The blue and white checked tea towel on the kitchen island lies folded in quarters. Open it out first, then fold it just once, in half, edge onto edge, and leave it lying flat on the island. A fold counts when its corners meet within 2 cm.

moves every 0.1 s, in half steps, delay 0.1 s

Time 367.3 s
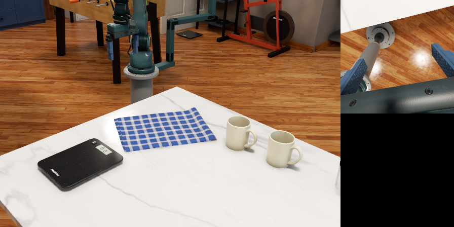C529 R458626597500600500430500429110

hold
R507504494500496500500
R515510484500490500500
R530520464500480500500
R548530447500470500500
R564540432500462500500
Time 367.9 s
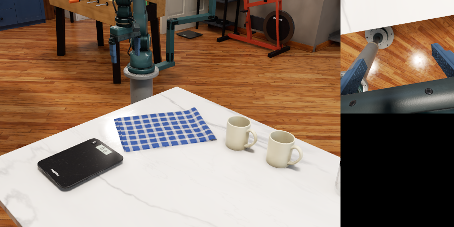C529 R461629592500600500436500423110

R572546422500456500500
R577548416500452500500
R577548416500452500500
R578548416498452499500
R578550416498452499500
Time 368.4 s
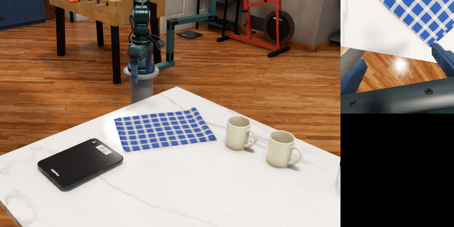C529 R479640573499600501468500405110

R578550416499450497500
R577550416501452498500
R576550417498452499500
R576550417498454499500
R562550431498460499500
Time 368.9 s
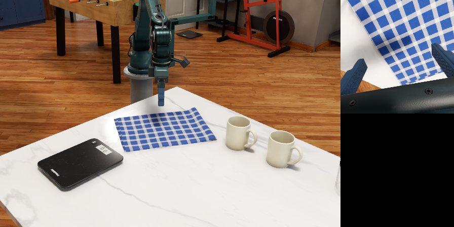C529 R497652553500600500509500400110

R547554449500472500500
R528560470500482500500
R512566485
R502562494
R500552500498500499500
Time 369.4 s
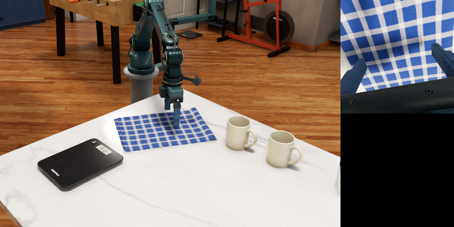C529 R506666544500600501527501404110

R500532500
hold
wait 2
R500500500
R500504500
R500510500
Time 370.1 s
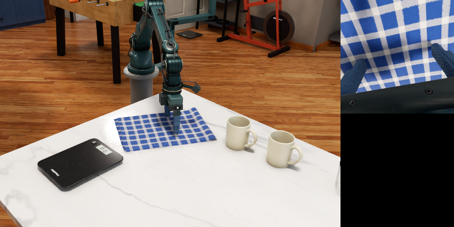C529 R506672544500600500527500404110

R500514500
R500514500
R500512500
R500512500
R500512500
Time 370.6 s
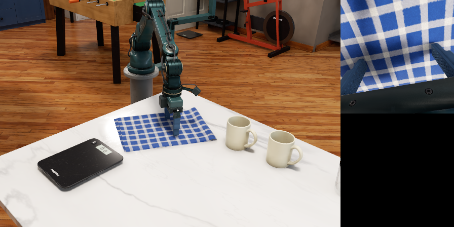C529 R506674544500600500527500404110

R500514500
R500514500
R500500500
hold
hold
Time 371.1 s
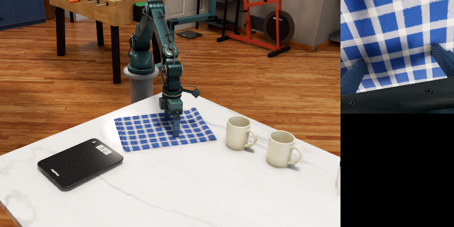C529 R506676544500600500527500404110

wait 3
R500500500500502500500
R500502500500516500500
R500502500500534500500
R500504500500554500500
R500504500500566500500
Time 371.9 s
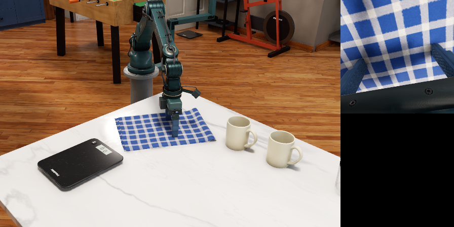C529 R506676544500600500517500401110

R500504500500574500500
R500502500500576500500
R500504500500576500500
R500504500500576500500
R500504500500576500500
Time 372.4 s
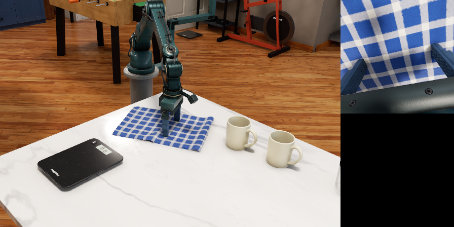C529 R506676544500600500460500408110

R500504500500576500500
R500504500500576500500
R500504500500576500500
R499504502500576500500
R499504502500576500500
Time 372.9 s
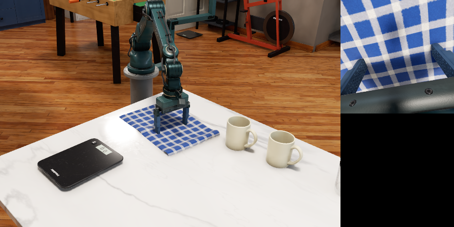C529 R506676544500600500414500448110

R502504501500572500500
R507502498500560500500
R517504500500550500500
R528504500500546500500
R540504502500544500500
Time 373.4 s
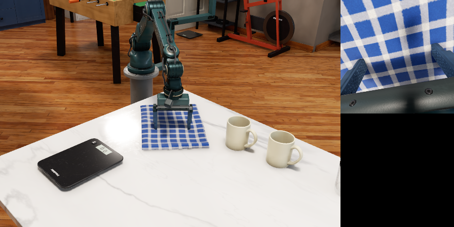C529 R507676544500600500400500499110

R549504501500544500500
R555504501500544500500
R559504501500544500500
R561504502500544500500
R559504503500544500500
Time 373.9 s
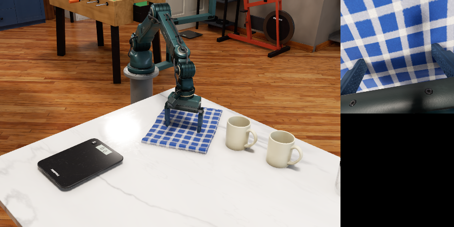C529 R518676544500600500407500536110

R554504503501542498500
R551504502501542498500
R540504500500538500500
R532504501500530500500
R519504501500520500500
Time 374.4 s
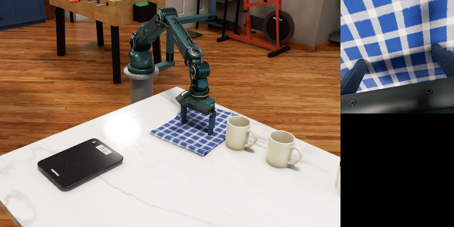C529 R530676544500600500424500565110

hold
hold
hold
R502488501500500500490
R502474501500500500490
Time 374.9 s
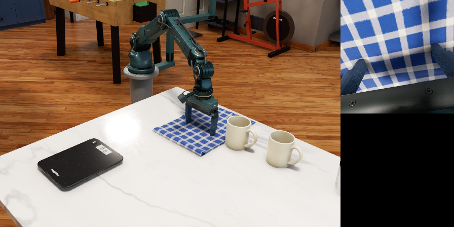C529 R532676544500600500431500572110

R505448504500500500490
R506436513500500500460
R516438538500498500460
R525456565501498498460
R535476590501498498460
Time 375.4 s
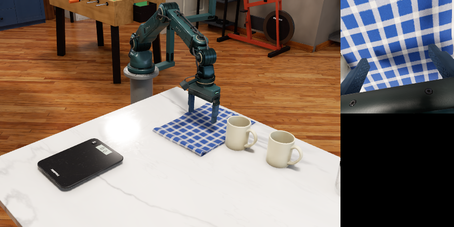C529 R534664549500600500430500572100

R540486603500498500460
R543494608502498501473
R543496608
R539498600
R533498587
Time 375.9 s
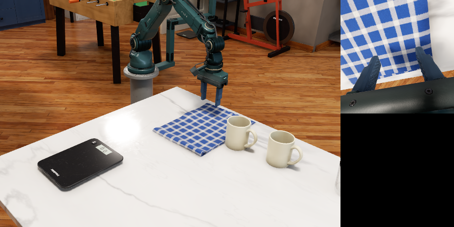C529 R544661573500600500429500571060

R524498562500500500500
R516498542
R509498521
hold
hold
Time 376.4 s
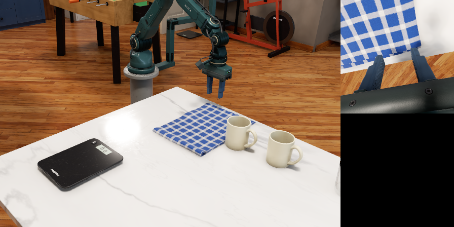C529 R549661585500600500429500571045

hold
R497512503500498500500
R495526507500496500500
R492542510500496500500
R491550512500496500500
R494550511
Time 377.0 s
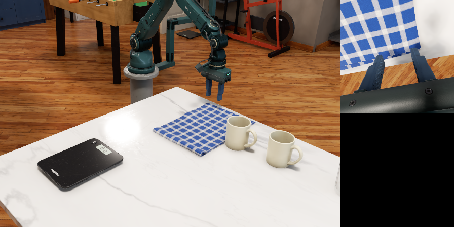C529 R548665586500600500428500570045

R498544506500498500500
R499536502
R500530500
R500518500
hold
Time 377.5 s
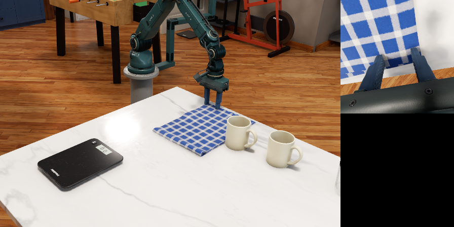C529 R547675587500600500427500568045

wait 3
R500504500500500500490
R500504500500500500490
R497504501500500500490
R497504501500500500490
R497504501500500500490
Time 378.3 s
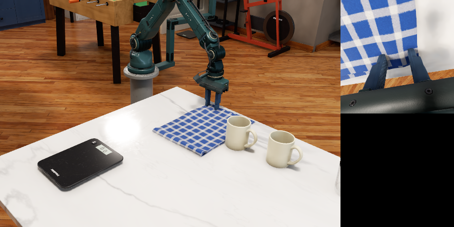C529 R547676587501600500427501568036

R499504502499500502490
R499504502499500502490
R500504500500500500490
R500504500502500501490
R500506500502500501490
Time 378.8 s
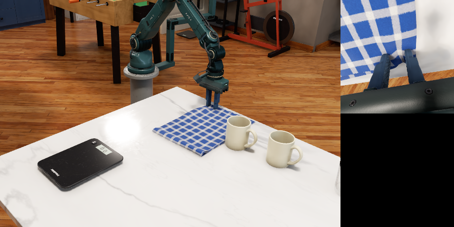C529 R547676587501600499427501568026

R499504502500500500490
hold
hold
hold
R500506500502500501490
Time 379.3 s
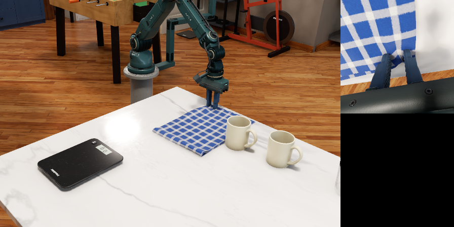C529 R547676587501600499427501568016

R500506500502500501492
R500504500500500500493
hold
hold
hold
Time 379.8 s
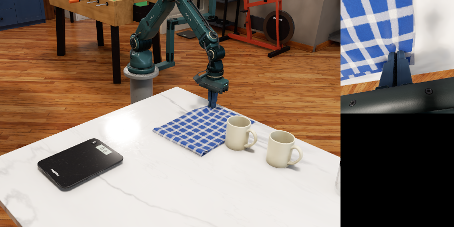C529 R547676587501600500427501568003

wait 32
R497492497
R492480493501500503500
R484462485501500503495
R476448478
R471440470
R469444469
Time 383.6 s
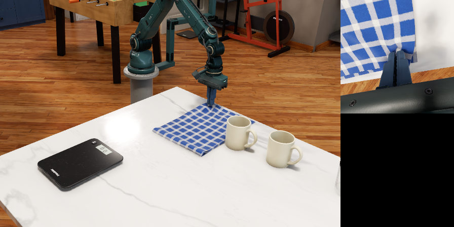C529 R545669585500600500427500568002

R476456474
R481472482
R491486490
hold
hold
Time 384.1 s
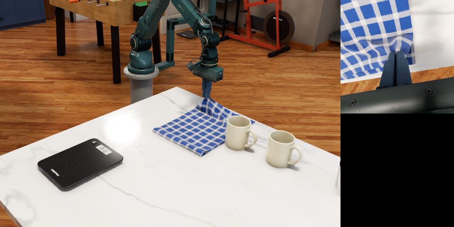C529 R539660580500600500427500568002

R500500500
hold
R496494505
R489482511
R476462523
R461442536
R447426538
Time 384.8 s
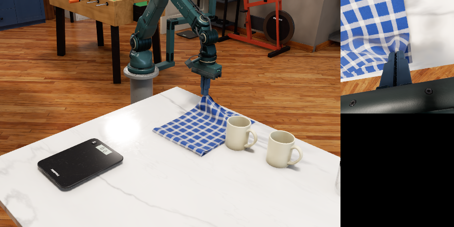C529 R537657581500600500427500568002

R438416524
R434416494
R431418463
R427420438500500500500
R426424425
